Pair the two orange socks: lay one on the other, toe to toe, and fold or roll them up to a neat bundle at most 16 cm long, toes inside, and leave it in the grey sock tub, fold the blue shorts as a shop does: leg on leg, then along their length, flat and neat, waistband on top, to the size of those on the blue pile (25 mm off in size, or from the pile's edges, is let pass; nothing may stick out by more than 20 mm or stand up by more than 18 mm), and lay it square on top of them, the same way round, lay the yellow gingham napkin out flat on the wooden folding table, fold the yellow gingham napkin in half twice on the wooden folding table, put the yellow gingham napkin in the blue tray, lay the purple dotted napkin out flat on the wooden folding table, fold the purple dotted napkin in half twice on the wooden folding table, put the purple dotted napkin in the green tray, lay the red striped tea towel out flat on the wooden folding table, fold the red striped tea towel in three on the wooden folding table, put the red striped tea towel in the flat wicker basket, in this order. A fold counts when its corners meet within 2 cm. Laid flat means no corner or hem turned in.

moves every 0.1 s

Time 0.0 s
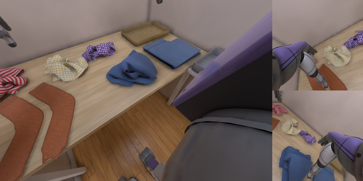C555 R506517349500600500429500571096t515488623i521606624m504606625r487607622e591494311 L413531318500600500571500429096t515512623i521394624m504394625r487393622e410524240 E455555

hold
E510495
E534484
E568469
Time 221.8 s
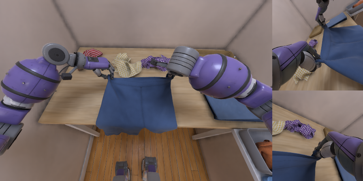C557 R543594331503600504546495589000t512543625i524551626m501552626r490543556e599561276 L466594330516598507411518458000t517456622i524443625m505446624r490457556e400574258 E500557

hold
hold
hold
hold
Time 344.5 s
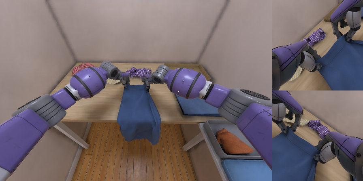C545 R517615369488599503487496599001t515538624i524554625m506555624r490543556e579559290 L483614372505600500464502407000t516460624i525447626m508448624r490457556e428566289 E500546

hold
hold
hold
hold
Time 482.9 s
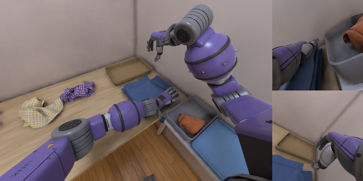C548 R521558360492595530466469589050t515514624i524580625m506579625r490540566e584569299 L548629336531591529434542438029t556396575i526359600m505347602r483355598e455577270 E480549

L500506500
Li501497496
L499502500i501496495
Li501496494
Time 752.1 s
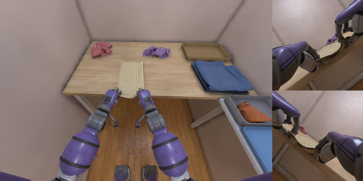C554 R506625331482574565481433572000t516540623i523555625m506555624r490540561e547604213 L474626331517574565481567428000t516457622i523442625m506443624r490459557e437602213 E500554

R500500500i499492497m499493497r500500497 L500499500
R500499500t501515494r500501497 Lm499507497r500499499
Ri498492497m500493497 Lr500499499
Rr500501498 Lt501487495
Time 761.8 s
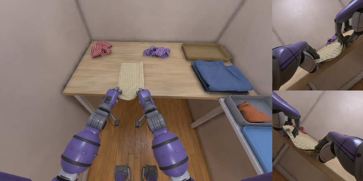C554 R506625331482574564481433572000t516540623i525554625m506554624r490543556e547604213 L474626332517574565481567428003t515459622i523442624m506441624r490459560e437602214 E500554

L500496500r500499497
Lt500498500m500502500
Li500502500r500499498
Lt500499500i500501500
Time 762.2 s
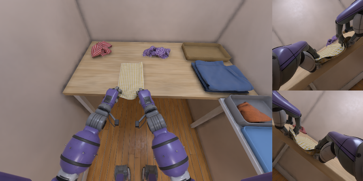C554 R506625331482574564481433572000t516540623i525554625m506554624r490543556e547604213 L474625332517574565481567428000t516458623i523443625m506443624r490458557e437602214 E500554

hold
Lt500501500r500500501
Lr500501502
Lt500497499i500502499m500502499
Lt500496499r500500499
L500499500
Lt500496499i499502500
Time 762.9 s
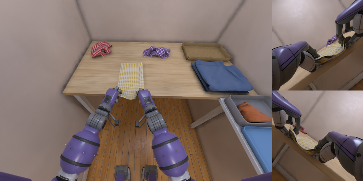C554 R506625331482574564481433572000t516540623i525554625m506554624r490543556e547604213 L474625332517574565481567428000t516458623i524444624m507443624r490458557e437602214 E500554

L500499500r500499499
Lm499502499
Lm499503499
Li500503499
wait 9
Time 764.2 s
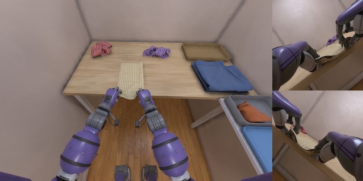C554 R506625331482574564481433572000t516540623i525554625m507554624r490543556e547604213 L474625332517574565481567428000t515458623i523444625m506444624r490457556e437602214 E500554

R500495502 L500495502
R500490504 L500489504
R499487505 L499487505
R499488504 L499488504
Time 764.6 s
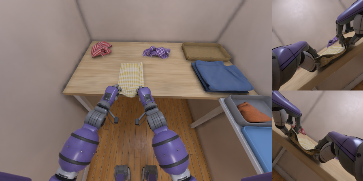C554 R505621332482574564481433572000t516540623i525554625m507554624r490543556e548604215 L474621334517574565481567428000t515458623i523444625m506444624r490457556e436602215 E500554

R500492502 L500493502
R500497501
L500500500
hold
hold
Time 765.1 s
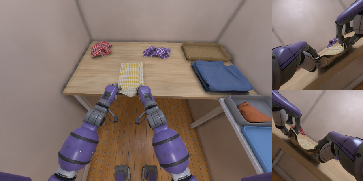C554 R505619333482574564481433572000t516540623i525554625m507554624r490543556e548604216 L474619334517574565481567428000t515458623i523444625m506444624r490457556e436602216 E500554

R500496504499500500500 L500496504499501500500
R500491509498499500500 L500491508498501501500
R500486515497498499500 L499486513497501501500
R500483518496498499500 L499483516495502500500
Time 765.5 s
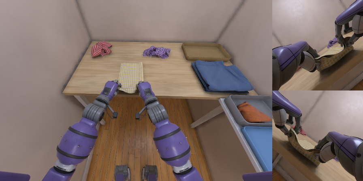C554 R505615337482577562479436574000t516540623i525554625m507554624r490543556e550605221 L474615338518576562480564426000t515458623i523444625m506444624r490457556e433602221 E500554

R500481521495498500500e517499537 L499481519494502500500
R500481522494498500500e521496542 L499482520494502501500
R501482523493498499500e521493545 L500483521493502501500
R501482523492499499500e520490547 L500483523492502501500
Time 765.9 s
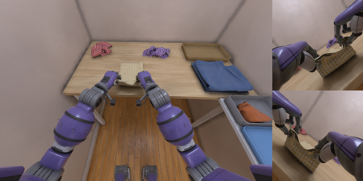C554 R505607347481582554476443579000t516540623i525554625m507554624r490543556e558604238 L473608347519582553477557421000t515458623i523444625m506444624r490457556e428600235 E500554

R500482523492499499500e518487547 L499483524492502501500t501495498
R500484522492498499500e511486541 L499484522493501501500t501493498i499504499m500504499
R500486519493498499500e505487532 L499486518494501501500t501495498i499503499m500503499r500500499
R500490513495499500500e501491522 L500491512495501500500t500496499m500502499
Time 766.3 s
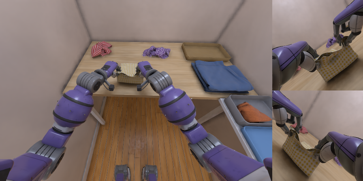C554 R505601355481588544474452584000t516540623i525554625m507554624r490543556e563598256 L473602355518588545475548416000t515458623i523444625m506445624r490457556e426596249 E500554

R500495506 L500495506t501495498i500503499m500502499
R500498502
hold
hold
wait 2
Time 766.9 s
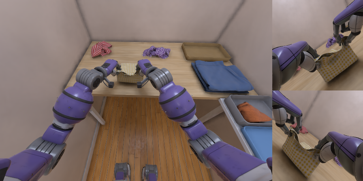C554 R505600356481588543474453584000t516540623i525554625m507554624r490543556e563597258 L473601356519588543475547415000t516458623i524445625m506445624r490457555e425595252 E500554

B506500500
B519500500
B534500500
B544500500
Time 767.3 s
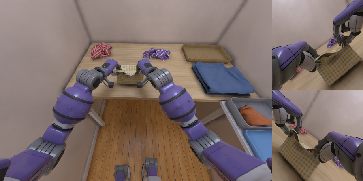C554 R505600356481588544474453584000t516540623i525554625m507554624r490543556e563597259 L473601356519588544475547416000t516458623i524445625m506445624r490457555e425595253 E500554

B545500500
L500500500 B538500500
B520500500
hold
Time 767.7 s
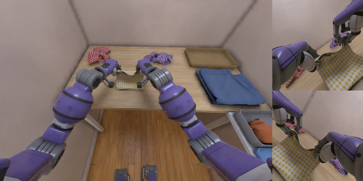C554 R505601355481588543474453585000t516540623i525554625m507554624r490543556e563597257 L473601356519588543475547415000t516458623i524445625m506445624r490457555e425595251 E500554

hold
hold
hold
hold
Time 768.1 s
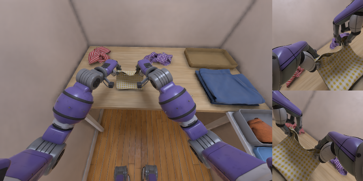C554 R505600356481588543474453584000t516540623i525554625m507554624r490543556e563597258 L473601356519588543475547415000t516458623i524445625m506445624r490457555e425595252 E500554

hold
hold
R500502504498500500500 L500502504498500500500
R500505509495500499500 L500505509495500501500
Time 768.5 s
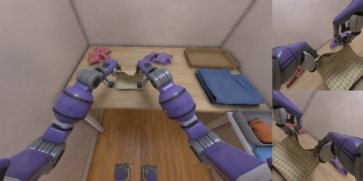C554 R505601356481589542474454585000t516540623i525554625m507554624r490543556e563597259 L473601357519589542475546415000t516458623i524445625m506445624r490457555e426595253 E500554

R500508514492500498500 L500508514492500502500
R499510518490499498500e501486526 L500511517490501502500
R499511519489499498500e505481530 L500512518489501502500t500494498m500503499
R500511520489500498500e500481528 L501512519489500502500t501492498i499504499m500504499
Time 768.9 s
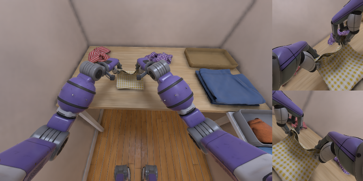C554 R505605363483594530472467590000t516540623i525554625m507554625r490543556e563591269 L473606363517594530473533410000t516458623i524445625m506445624r490457555e427591263 E500554

R500511519489500498500e494482525 L500511519489500502500t501490497i499505498m500505498
R500511518488499498500e495481525 L500512518489500502500t501488495i499506497m500506497
R500512517488499498500e496478526 L500513517488500502500t501486494i498508497m499507497
R500513516489500498500e493479523 L500514515488500502500t502484493i498509497m499508496
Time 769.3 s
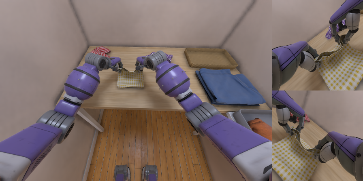C554 R505610370486598512471484594000t516540623i525554625m507554625r490543556e560582281 L473612370514598513472516405000t516457623i524444625m506445624r490457555e432585274 E500554

R500513515489500499500 L500513515489500502500
R500514515488500499500 L499514515488500502500
R501513515488500498500 L499513515489500502500
R500513515489500498500 L500514515489500502500
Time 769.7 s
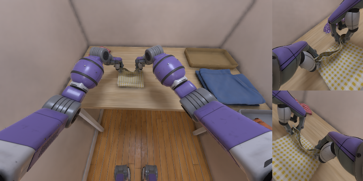C554 R505616376489599495471501596000t516541623i525554625m507554625r490543556e553573289 L473618376511599495472499404000t516457623i524445625m506446624r490457555e438577284 E500554

R500511513491500498500 L500512513491500502500
R500508509493500499500 L500508508493500501500
R501504504
L500501501t501487495i498507497m500506497
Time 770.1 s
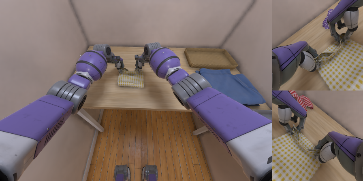C554 R505620379490598484470512595000t516541623i525554625m507554625r490543556e545564295 L473621379510598485472488405000t516457623i524445625m506446624r490457555e444569291 E500554

Lt501493498i499504499m500503499
R500500500 Lt500495498i499503499m500502499
hold
Li499504499m500503499
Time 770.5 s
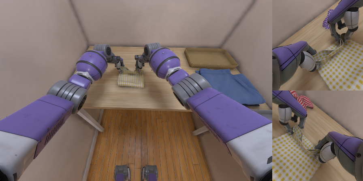C554 R505620379490598485470512595000t516541623i525554625m507554625r490543556e545564295 L473621379510598485472488405000t515458623i523444625m506445624r490457555e444569292 E500554

hold
hold
hold
R500500503502501500500t501515494i497492497m499493496 L500500503502499500500t500495499i500503499m500501499
R499500506504503500500t500502498i499502499m500503499r500499503 L501499506504498500500t500505500i501494500m500493500r500501503
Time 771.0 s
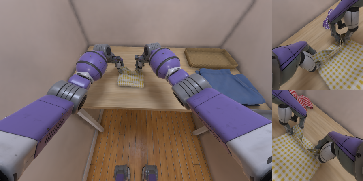C554 R505620380490599486471511595000t516541623i524554625m506554625r490543556e545564295 L473621380510599486472489405000t515458623i523445625m506446625r490457555e444569291 E500554

R498500508505503500500t499483501i500518501m500519501r500497506 L502499508505497500500t500521501i501482500m500480501r500501506
R498499508505503500500t499472501i501526500m500523501r500497507 L502500508505497500500t500529501i500475500m500476501r500502509
R498499507506503500500t499474502i500522501m500522501r500498507 L501501508505497500500t500523501i500480500m500481500r500502507
R497499507506503500500i499511500r500500505 L501500508506497500500i500490500
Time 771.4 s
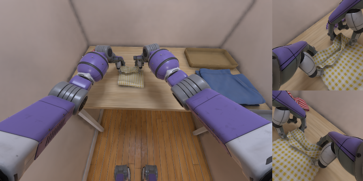C554 R504620384490599494476503597046t515517624i525579626m506577626r490539563e545565294 L474621384510599494477497403048t515484625i524421625m506421625r490459564e445569291 E500554

R498500507505503500500m500505500 L501500507506498500500r500500502
R498499508505502500500r500501501 L501500507505498500500
L501500504503498500500
hold
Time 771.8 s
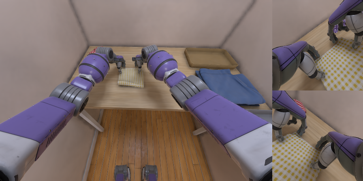C554 R503620386489599501478497598055t515512625i524582626m507582626r490540566e544566294 L474621387511599501480503402055t515488625i524418626m506418625r490459566e446571290 E500554

R500500500501500500500
hold
hold
R503497500501498501500 L497497499501502499500
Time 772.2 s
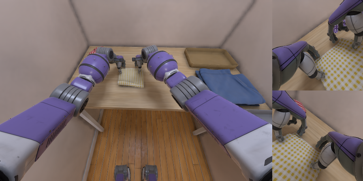C554 R503620387489599502478496598055t515512625i524582626m507582626r490540566e544566294 L474621386510599501480503402055t515488625i524418626m506418625r490459566e445571290 E500554

R507493498502496502500 L494493498502505498500
R512489496502493502500 L490489496503507498500
R515487495503491502500 L488486495504509497500
R516485495504490503500 L487485494504510497500
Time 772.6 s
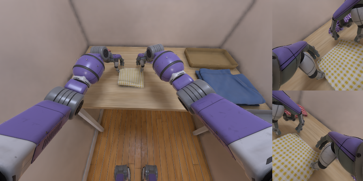C554 R508615385487599504470492595055t515512625i524582626m507582626r490540566e552569292 L470617385514599505471508405055t515488625i524418626m506418625r490459566e440573288 E500554

R516485495504490504500 L487484494504510497500
R513487496503492503500 L489487495503509497500
R510492497502494502500 L492491497502506498500
R505496498 L496495499501503499500
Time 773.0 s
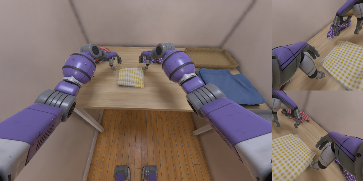C554 R513610384482598507459486590055t515512625i524582626m507582626r490540566e560571290 L466611383518598508460514410055t515488625i524418626m506418625r490459566e434573286 E500554

hold
hold
hold
L495502500502501499500
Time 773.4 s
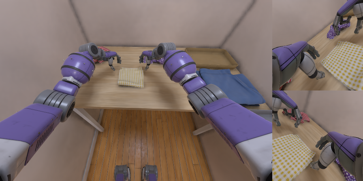C554 R513610383482598507458486590055t515512625i524582626m507582626r490540566e560571290 L466611383518598508459515410055t515488625i524418626m506418625r490459566e433573286 E500554

L489504499506502498500
L482505498510503498500
L477506498513504497500
L475507498514505497500
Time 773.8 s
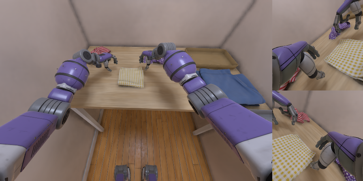C554 R513610383481598507458486590055t515512625i524582626m507582626r490540566e560571290 L458613383523595522455530416055t515488625i524418626m506418625r490459566e429577281 E500554

L473508498514505497500
L474508498514505496500
L475507499514504496500
L480507499511504497500
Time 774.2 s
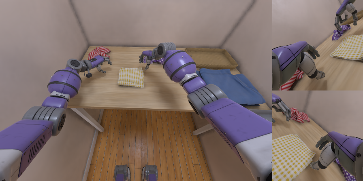C554 R513610383482598507458486590055t515512625i524582626m507582626r490540566e560571290 L447616383529587539452549427055t515488625i524418626m506418625r490459566e425580276 E500554

L486505499508503499500
L493503500505501500500
hold
hold
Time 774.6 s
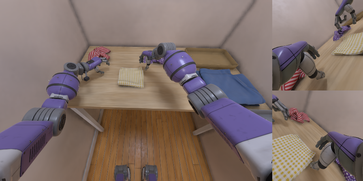C554 R513610383482598507458486590055t515512625i524582626m507582626r490540566e560571290 L444617383531585544451553431055t515488625i524418626m506418625r490459566e425581275 E500554

hold
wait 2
L500499499
hold
hold
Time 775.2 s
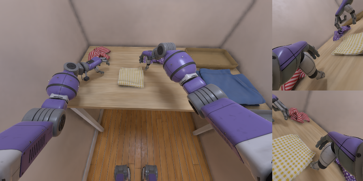C554 R513610383482598507458486590055t515512625i524582626m507582626r490540566e560571290 L444616383530585544451553431055t515488625i524418626m506418625r490459566e425581275 E500554

hold
R500500499499500499500t500506500i500495500m500494500 L505499498498499501500t500494500i500506500m500505501
R500501497t500511500i500490500m500488500 L510498495495498502500t500488500i500511500m500511501
R500501494498501499500t500508500i500492500m500492500 L516496491493496503500t500492500i500508500m500508500
